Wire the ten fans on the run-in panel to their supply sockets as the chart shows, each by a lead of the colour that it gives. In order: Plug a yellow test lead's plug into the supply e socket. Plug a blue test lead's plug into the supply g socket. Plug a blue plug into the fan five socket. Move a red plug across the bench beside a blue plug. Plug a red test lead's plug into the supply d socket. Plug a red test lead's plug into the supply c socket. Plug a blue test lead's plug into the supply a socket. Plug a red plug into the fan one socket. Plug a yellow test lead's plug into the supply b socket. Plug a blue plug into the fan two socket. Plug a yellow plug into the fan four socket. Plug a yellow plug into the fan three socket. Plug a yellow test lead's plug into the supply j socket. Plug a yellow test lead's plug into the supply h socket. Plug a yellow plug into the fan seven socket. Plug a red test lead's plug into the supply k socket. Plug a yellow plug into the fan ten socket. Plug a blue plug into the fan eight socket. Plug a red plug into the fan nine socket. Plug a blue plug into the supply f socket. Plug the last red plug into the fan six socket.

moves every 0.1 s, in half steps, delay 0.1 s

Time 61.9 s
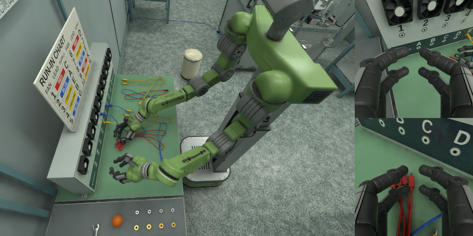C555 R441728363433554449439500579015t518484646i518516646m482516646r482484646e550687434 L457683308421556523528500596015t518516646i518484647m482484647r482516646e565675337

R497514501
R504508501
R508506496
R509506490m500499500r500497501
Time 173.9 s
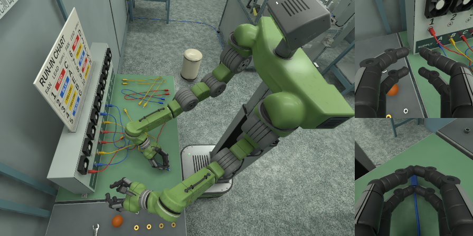C555 R507729328566559454442501418000t518496645i518505645m482507645r482494645e529672396 L458683284421556523528500596015t518516646i518484647m482484647r482516646e567673313

R473446500525522508500r500541467
R459460495541536511500
R452468493546548513500
R446472493546554515500
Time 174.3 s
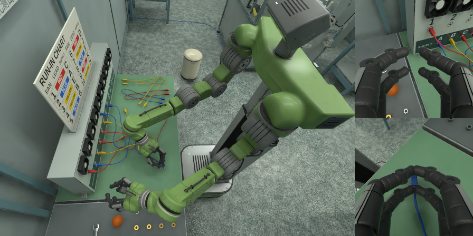C555 R498720327551575457424515436000t518496645i518505645m482507645r482493645e531666396 L458683284421556523528500596015t518516646i518484647m482484647r482516646e567672313

R446476493541558517500
R443474494536562518500
R446476497532564519500
R446476497527566521500
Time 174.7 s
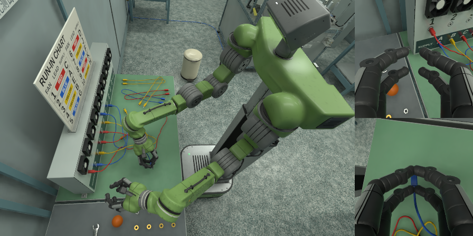C555 R485716325523590463403517480000t518496645i518505645m482507645r482493645e533662394 L458683284421556523528500596015t518516646i518484647m482484647r482516646e567672313

R446476499522566524500
R444474499517568524500
R443474501513568525500
R442474503506568527500
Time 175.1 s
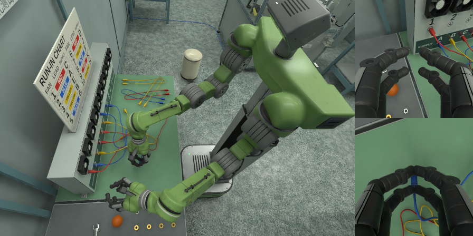C555 R472711325492596472405501530000t518496645i518505645m482507645r482493645e536660391 L458683284421556523528500596015t518516646i518484647m482484647r482516646e567672313

R444474505501568530500
R446472506497568530500
R448472506490566532500
R450474505485564535500
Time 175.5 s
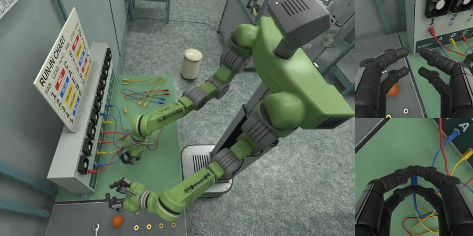C555 R459705326461590482432485572000t518496645i518505645m482507646r482493645e539662389 L458683284421556523528500596015t518516646i518484647m482484647r482516646e567672314

R449472507482562536500
R451472508478560537500
R453474510473556538500
R455476509471552539500
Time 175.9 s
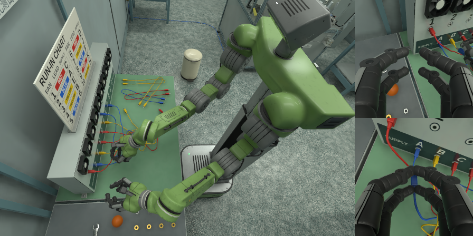C555 R447699328434575492473487595000t518496645i518505645m482507646r482493645e542665387 L458683284421556523528500596015t518516646i518484647m482484647r482516646e567672314

R466482508473540533500
R475486507479528527500
R488494505487516515500
R497498501496506507500
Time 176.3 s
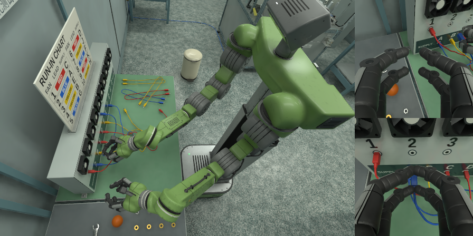C555 R440696329421561498497500600000t518496645i518505645m482507646r482493645e543669386 L458683284421556523528500596015t518516646i518484647m482484647r482516646e567672314

hold
R503498503
R501498503e497490501 Le500490500
R487500502501498498500
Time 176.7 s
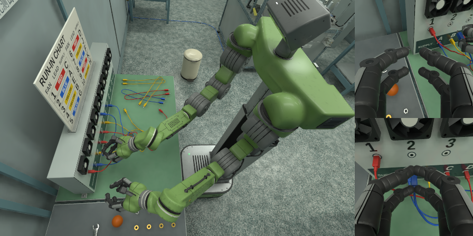C555 R440696328420560498497500600000t518496645i518505645m482507646r482493646e543669386 L458683284421556523528499596015t518516646i518484647m482484647r482516646e567672314

R473502500499496497500
R466506500499496497500t500527481i500461470m500460470r500539470
R466502500499496497500t500521486i500468478m500467478r500533478
R477500499t500514490i500477485m500474485r500525485
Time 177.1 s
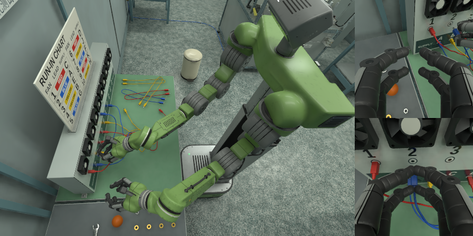C555 R433697328421562496495500600000t518496645i518505645m482508646r482493646e538665385 L458683284421556523528500596015t518516646i518484647m482484647r482516646e567671314

R487496502t500508495i500486492m500483492r500516492
R492494504t500501499i500496498m500493497r500507497
R491492503t500498500i500501500m500497499r500502499
R487492502i500501500
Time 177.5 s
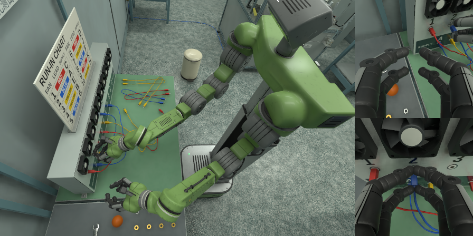C555 R431696328421562495494500600000t518494645i518506645m482508646r482493646e536663384 L458683284421556523528500596015t518516646i518484647m482484647r482516646e567671314

R481490500
R477492501t500506497i500492496m500489495r500510495
R475496500t500518489i500475484m500472483r500527484
R479502502t500528480i500462469m500459469r500541469
